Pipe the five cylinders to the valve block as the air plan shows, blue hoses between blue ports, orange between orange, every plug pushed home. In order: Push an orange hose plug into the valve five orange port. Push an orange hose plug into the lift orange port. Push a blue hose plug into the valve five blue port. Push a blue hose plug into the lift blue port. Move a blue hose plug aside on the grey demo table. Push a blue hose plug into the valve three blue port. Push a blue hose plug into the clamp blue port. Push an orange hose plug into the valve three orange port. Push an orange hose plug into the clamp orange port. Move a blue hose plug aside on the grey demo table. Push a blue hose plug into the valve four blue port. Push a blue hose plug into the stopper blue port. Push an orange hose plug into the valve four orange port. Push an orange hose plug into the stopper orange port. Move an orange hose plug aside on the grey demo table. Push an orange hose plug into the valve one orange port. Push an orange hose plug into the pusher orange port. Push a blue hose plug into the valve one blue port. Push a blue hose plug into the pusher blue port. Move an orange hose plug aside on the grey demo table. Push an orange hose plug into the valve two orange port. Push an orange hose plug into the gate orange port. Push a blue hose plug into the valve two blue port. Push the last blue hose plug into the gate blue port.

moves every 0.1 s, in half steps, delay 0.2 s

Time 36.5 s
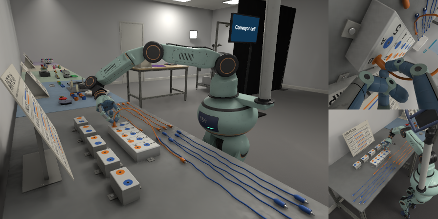C517 R447582463552556436535417456016t500528602i509506642m492505642e490505508

hold
Rt500500499i494499495m504500497
Ri510506499m490506499
R502506499i510506498
Ri510505498m490505498
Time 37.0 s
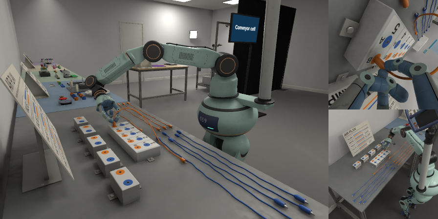C517 R447582463552557436535418455017t500528602i510506642m491504641e490504508

Rt500500501i505502502m494503503
Ri498499504m500500504
Ri494497503m505498503
Ri495497503m504498503
Ri498499503m502499503
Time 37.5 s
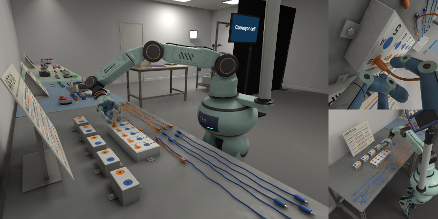C517 R447582463552557436535418455031t500528602i518510643m482510643e490504508

hold
hold
hold
R480478522499504504500
R463452543502510510500
R465422545503514509500
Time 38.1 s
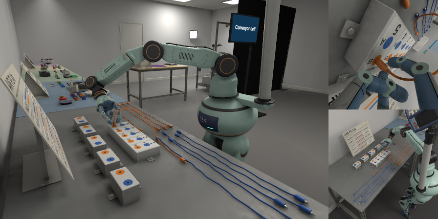C517 R447582463552557436535418455027t500528602i515509646m485509646e490504508

R478402532506518504500
R489388517515536488500
R501386502524556472500
R516388492527564464500
R533402479523564459500
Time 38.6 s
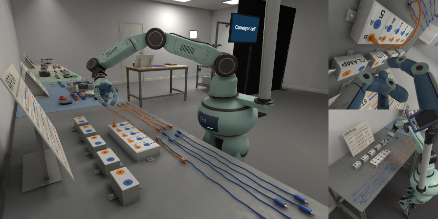C517 R440561472538562432527422444026t500528602i515509646m485509646e495486514

R558432460523560451500
R579468443521554446500
R591488435521552441500
R595498433521550441500
R594504431523548440500
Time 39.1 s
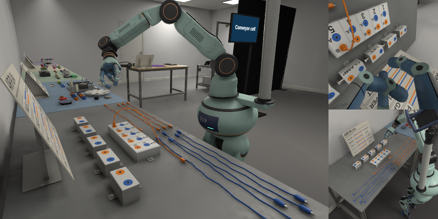C517 R451540463525565428460440431026t500528603i515509646m485509646e513458509

R596506431523548440500
R595506433524548444500
R595508433525546446500
R595512433526544448500
R593520434528542447500
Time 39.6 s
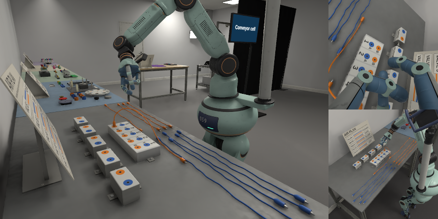C517 R477540444527566430411489455026t500528602i515509646m485509646e527445501

R589532435529544447500
R584546437532544448500
R571564449535546449500
R557580458536548448500
R542592470537550450500
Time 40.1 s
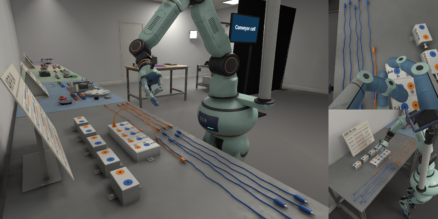C517 R502548426533569436409542499026t500528602i515509646m485509646e536442492

R527594480537550457500
R520588486532542465500
R516574490525530474500
R512560491515516484500
R508546493508504493500
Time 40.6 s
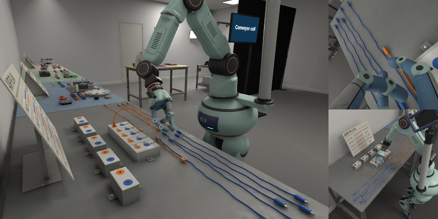C517 R512572418538573444446567550026t500528602i515509646m485509646e528453480

R505528496
hold
R500500500500500500500
hold
R500500500
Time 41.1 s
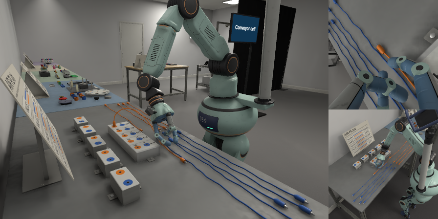C517 R514582416541574447455567559026t500528603i515509646m485509646e523460475

R503502497
R520512480500506500500
R536524459500514500500
R543530450500516500500
R542530453500516500500
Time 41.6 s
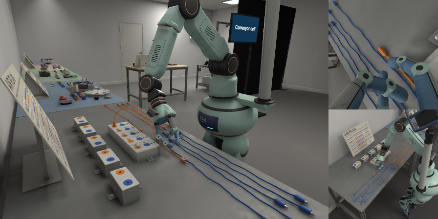C517 R517584413539574446457567560026t500528602i515509646m485509646e524460474

R526530471
R510528492500504500500
R500528500
R500524500
R500514500
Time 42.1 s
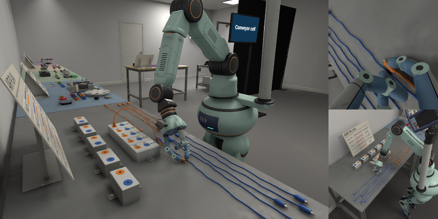C517 R524592405534574443463567564026t500528602i515509646m485509646e526464466

Ri500502501
Ri500506503
Ri500509504
Ri501512504
R501508497i503515504
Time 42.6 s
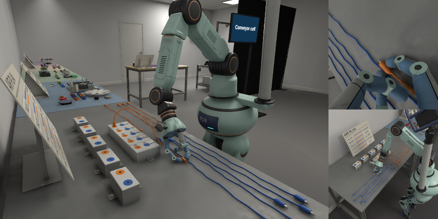C517 R524594405534574442463567564023t500528602i514505646m485504645e525466465

Ri504518504
Ri506521503
Ri508523503
Ri509525503
Ri510526503
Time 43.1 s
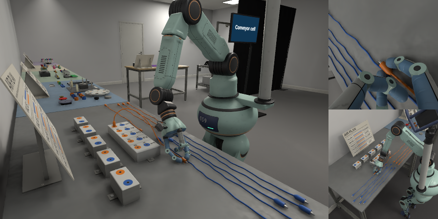C517 R524593405534574442463567564023t500528602i513507646m485505645e525466465

Ri511526504
R500508500i512527504
R500498500i510525504
R498492501i508522504
R493496498i506517504
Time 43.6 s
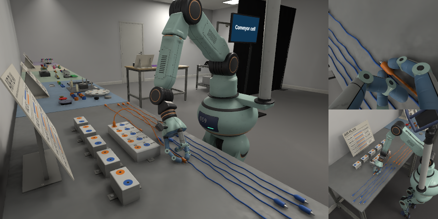C517 R524593404534574442463567564025t500528602i515510645m486507646e525466465

R488502496i504507504
R482504492i504498504
R481504488i506490504
R488504491i508485502
Ri505484498m500501501
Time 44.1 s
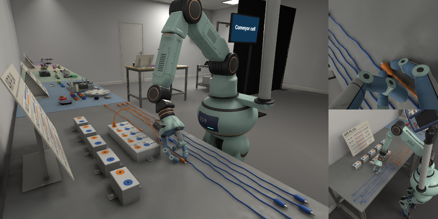C517 R521592403534574442463567564028t500528603i515514648m485508646e525465465

Ri498496497
Ri495505497
R500500500500498500500i495509499
R501502502500494500500m500500499
R501508504500490500500i499503500
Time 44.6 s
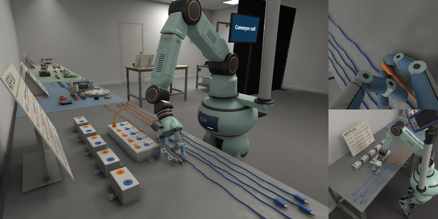C517 R520592403534574442463567564026t500528602i517504647m485509647e525466465

R501512502
R500512500
R502510499i500503501m500502501
Ri501506502m500505503
Ri501509502m500508504
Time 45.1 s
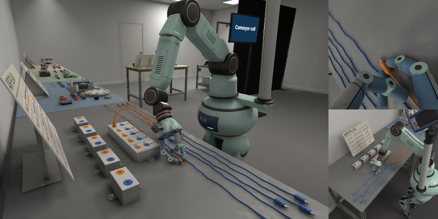C517 R520594403537574444459567562024t500528602i515505646m485506645e523468465

Ri502512503m499511505
Ri502515503m497514504
Ri502517503m495517504
hold
Ri485492494m515492492
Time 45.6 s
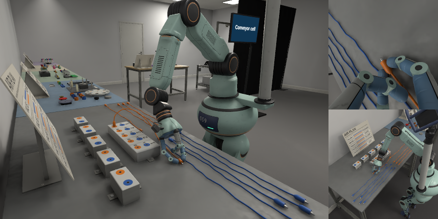C517 R521593403537574444459567562024t500528602i515507646m487507647e524468465

Ri481489489m518490488
Ri483491490m517491489
Ri485498492m515497491
Rm514500494
Ri485500493
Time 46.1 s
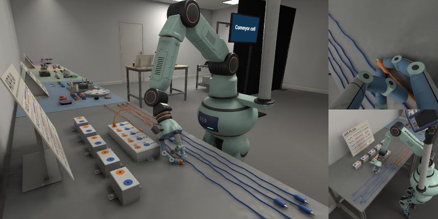C517 R521594403537574444459567562018t500528603i512501645m490500644e523469464

Rm513501494
hold
hold
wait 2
Ri483495491m518495489
Rt500500499i480494487m519495487
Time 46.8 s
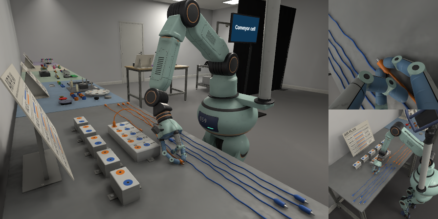C517 R521594403537574444459567562018t500528602i512502645m489501644e523469464

hold
Rm517498490
Rm516501492
Rt500500501
Ri480495488m516502493
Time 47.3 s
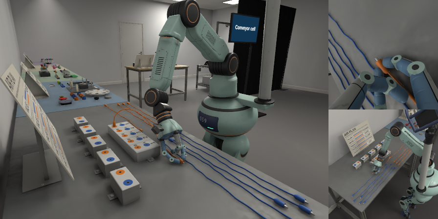C517 R521594403537574444460567562018t500528602i512500644m491496641e523469464

hold
hold
Ri480495487m520497487
Rm520497486
Rt500500499
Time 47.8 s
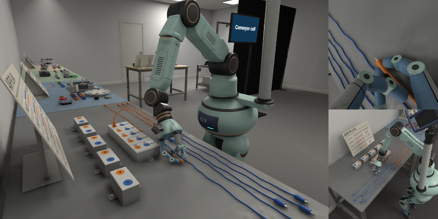C517 R521594403537574444460567562018t500528603i512500644m490497641e523469464

Rm519499489
Rm519500489
Rm519501489
hold
hold
hold
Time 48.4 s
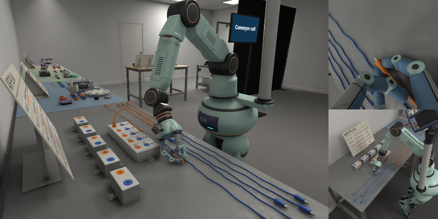C517 R521594403537574444460567562018t500528602i512499643m491495639e523469464

R500474500
R498446501501498504500
R496420499506490515500
R489406500512484527500
R470398505516478539500
R448402510519474546500
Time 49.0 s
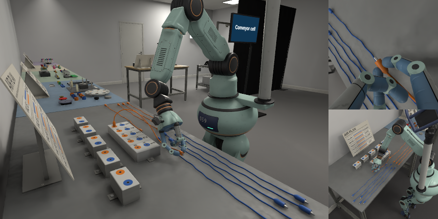C517 R520584403535577447455564562018t500528602i512499643m491495639e528460468

R431410515520472548500
R420418514520472550500
R414424516522472549500
R411430520522474549500
R406440524521472552500
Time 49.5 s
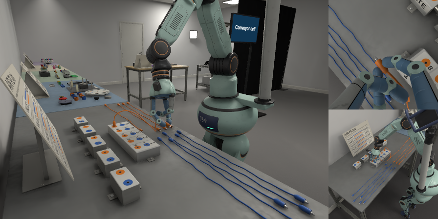C517 R505560408509594467421527556018t500528602i512499643m491495639e543444477

R403452525521472552500
R397470527523474551500
R394488530522474549500
R393510533520472550500
R397526533520472550500
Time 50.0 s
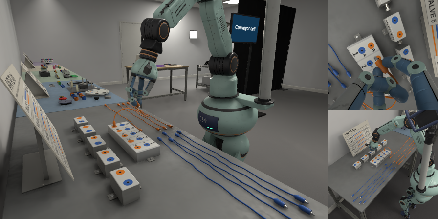C517 R479545415471595485409478534018t500528602i512499643m491495639e546441481

R408538529520476548500
R422542524518478543500
R431548521518478538500
R439558520518480536500
R448564515515482535500
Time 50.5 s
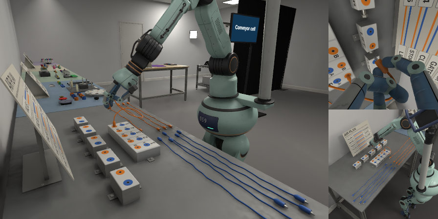C517 R452551424437577490422438505018t500528602i512499643m491495639e539447477

R462570506510484528500
R475574501505488519500
R483566500
R487552498501498504500
R494532500
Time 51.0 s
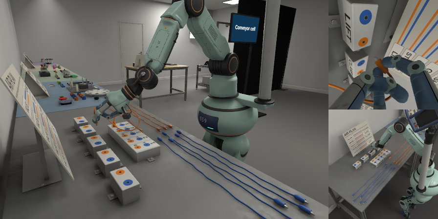C517 R439567427421559488442420486018t500528602i512500643m491494639e527460470

R498512501
hold
hold
hold
R497510499511492507500
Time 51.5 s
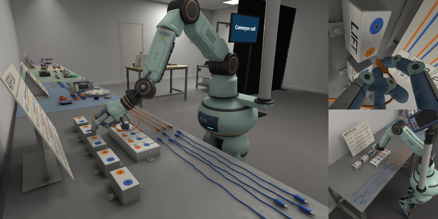C517 R437574427420558487444419485018t500528602i512500643m491494639e523465467

R495516498520486514500
R495512498515490512500
hold
hold
hold
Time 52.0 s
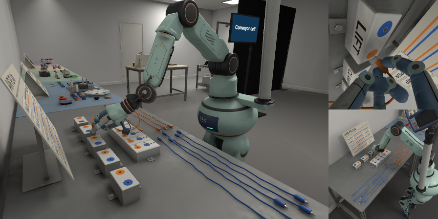C517 R436577427417554487450417474018t500528602i513500643m491494639e522468466

hold
hold
hold
hold
hold
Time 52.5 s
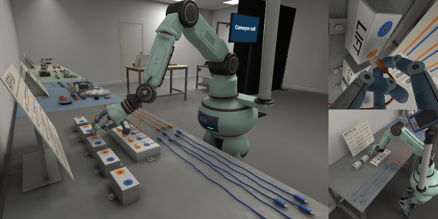C517 R436577427417554487450417474018t500528602i513500643m491494639e522469466

R500506500
R500510500
R500512500
R503514501
R503518501
R502520499
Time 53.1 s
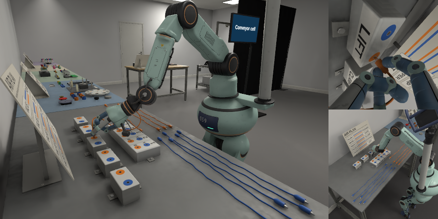C517 R436578427417554487450417474018t500528602i512500643m491495639e521470465

R502518499
hold
R500506500
R500500500
R499500498
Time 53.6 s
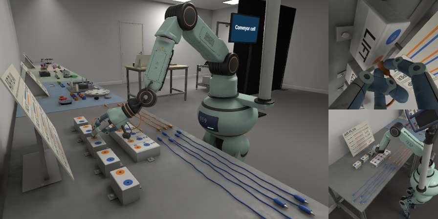C517 R437580427416553487451417474017t500528602i511504643m490497640e521472464

hold
R500502500
hold
Ri498500497m499503501
Ri510506498m488507501
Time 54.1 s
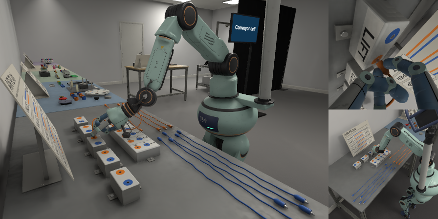C517 R436580427417554487451417474018t500528602i511502643m490496640e521471465

Rm490506499
Rt500500501i510505498m490506499
Ri503503503m495506504
Ri497501504m502505505
Ri493499503m507503504
